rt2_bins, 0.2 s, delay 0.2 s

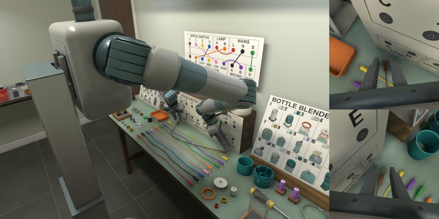R 613 -156 865, 27 -42 -86, -83 -55 1, 30. L 618 278 864, 42 29 -86, 56 -83 -1, 27. Camera -158 -741 1592, 49 74 -45, 81 -58 -7

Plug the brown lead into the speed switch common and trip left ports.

0 128 128 128 128 128 128 195 128 128 128 128 128 128 202
